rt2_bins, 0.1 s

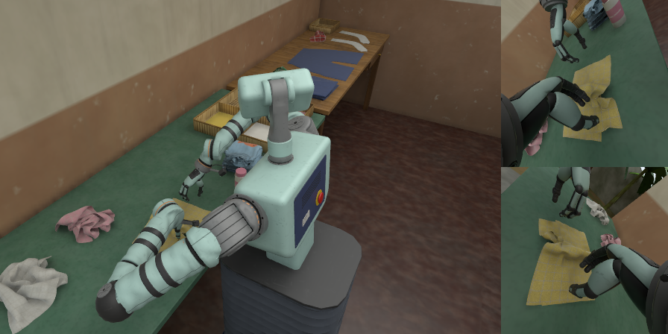R 414 -76 97, 1 0 -100, 51 86 0, 35, tips 13 15 104, 18 63 105, 3 63 105. L 356 90 89, 0 0 -100, -64 77 0, 30, tips 13 -18 104, 18 -61 106, 4 -61 105. Base. Camera -266 730 1016, 38 -70 -60, -87 -49 2

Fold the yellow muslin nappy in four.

0 121 123 124 129 129 121 143 128 128 128 128 128 128 128 128 128 126 130 125 127 128 135 158 128 128 128 128 128 128 128 128 128 128 128 128
